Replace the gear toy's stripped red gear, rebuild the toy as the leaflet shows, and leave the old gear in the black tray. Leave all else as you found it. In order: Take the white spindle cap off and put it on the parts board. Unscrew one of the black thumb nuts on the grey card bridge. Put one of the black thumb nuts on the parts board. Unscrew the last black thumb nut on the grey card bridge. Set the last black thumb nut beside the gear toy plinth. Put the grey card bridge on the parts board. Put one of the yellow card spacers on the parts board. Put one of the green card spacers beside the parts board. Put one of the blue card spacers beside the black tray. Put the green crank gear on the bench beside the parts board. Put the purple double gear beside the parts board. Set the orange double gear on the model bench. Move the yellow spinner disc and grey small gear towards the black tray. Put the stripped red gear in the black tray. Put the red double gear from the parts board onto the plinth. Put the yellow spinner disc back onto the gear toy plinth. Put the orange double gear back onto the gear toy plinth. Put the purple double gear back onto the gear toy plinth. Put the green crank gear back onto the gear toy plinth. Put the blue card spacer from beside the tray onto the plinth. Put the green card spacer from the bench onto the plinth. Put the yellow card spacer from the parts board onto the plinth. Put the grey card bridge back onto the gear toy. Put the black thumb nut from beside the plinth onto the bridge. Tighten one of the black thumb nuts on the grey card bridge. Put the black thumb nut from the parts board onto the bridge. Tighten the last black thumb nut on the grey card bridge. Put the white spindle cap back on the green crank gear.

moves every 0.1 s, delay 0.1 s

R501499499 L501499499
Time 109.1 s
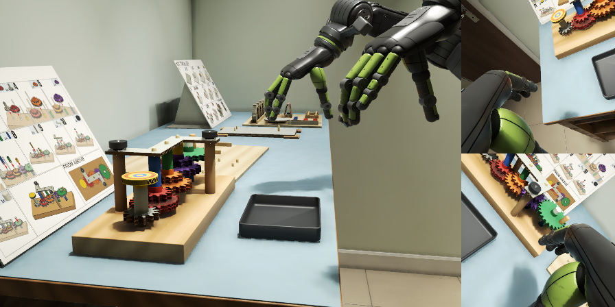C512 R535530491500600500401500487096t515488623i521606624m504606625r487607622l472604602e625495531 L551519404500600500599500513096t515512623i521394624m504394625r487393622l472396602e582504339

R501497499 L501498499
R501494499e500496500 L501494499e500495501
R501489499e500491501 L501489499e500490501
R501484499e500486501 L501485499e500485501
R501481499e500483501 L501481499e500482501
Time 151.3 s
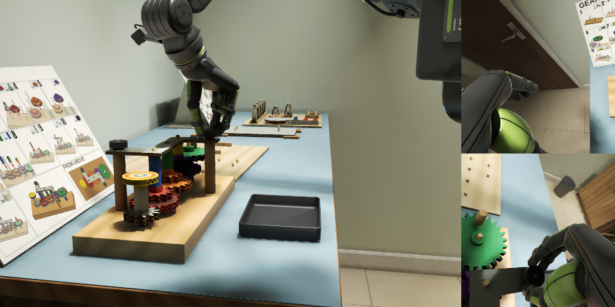C512 R490534470500600500572500569023t516527624i524564625m507566625r490543556l478542551e511446499 L507459396500600499594500535096t515512623i521394624m504394625r487393622l472396602e552443339

R501499499500504500500t500496500i500504500m500504500
R501499500500516500500t500495500i499507500m500506500r500499502l500499501
R501499500500536500500t500497500r500497503l501497503
R501499500500549500500i500503500m500501500r500498506l500499504
R502499500500553500500t499500500r500499504l500499503
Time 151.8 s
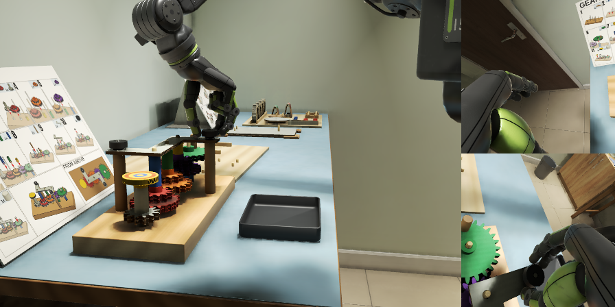C512 R490534470500600500589500545034t516523624i524571626m507572625r490541558l478541552e512448501 L507459396500600499594500535096t515512623i521394624m504394625r487393622l472396602e552443339

R502499500500554500500i500499500r500500503l501499505
R502498500500553501500r500500502
R502498500499553501500r500500502l501500504
R503498500499554501500r500500502l500500502
R503498501500554500500r500500502e532505538
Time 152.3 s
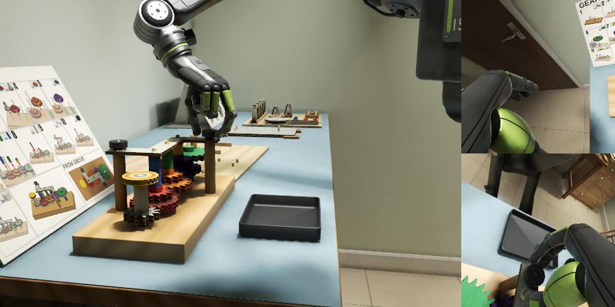C512 R490535469500600500579500439034t515522624i524571626m507571625r490540564l479539559e524453522 L507459396500600499594500535096t515512623i521394624m504394625r487393622l472396602e552443339

R502498500500553500500r500500502
R502499500500550501500
R502498500500546501500
R502498499499542500500
R502498499499537500500
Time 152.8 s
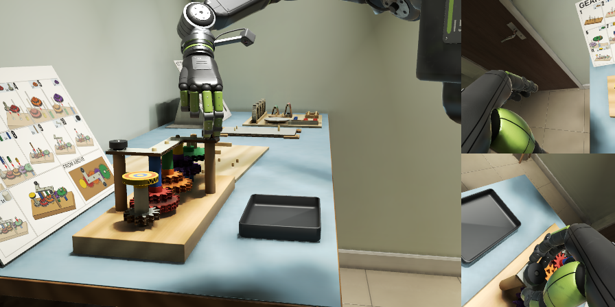C512 R490534470499600501505501400034t515522624i524571626m507571625r490540566l479539560e540458537 L508458396500600499594500535096t515512623i521394624m504394625r487393622l472396602e552443339

R503499498500532500500e528548517
R502499497500531500500e524553510
R501499499500533500500
R501499501501537500500
R501499500501539500500
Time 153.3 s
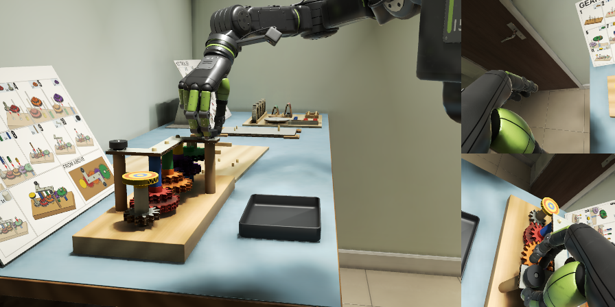C512 R490535469500600500444500417034t515522624i524571626m507571625r490540566l479539560e554481545 L507459396500600499594500535096t515512623i521394624m504394625r487393622l472396602e552443339

R500499499500535501500
R500498499500528501500
R500498500501525500500e483465498
R500499501501524500500e471434491
R501499501500525500500
